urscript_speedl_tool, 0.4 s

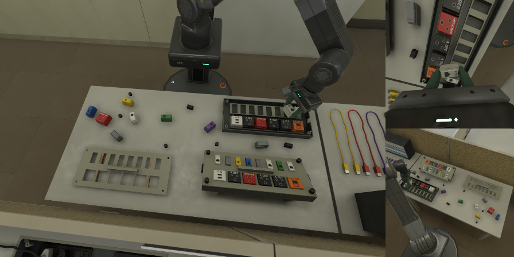R 368 623 364, 0 100 0, -30 0 95, 44. Base. Camera 1430, -2 91 42, 100 2 0

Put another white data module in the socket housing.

speedl(in_tool([0.017, 0.072, 0.034, 0.01, 0.00, 0.86]), a=5)
rq_move(181)
set_base([0.000, 0.000, 0.000])
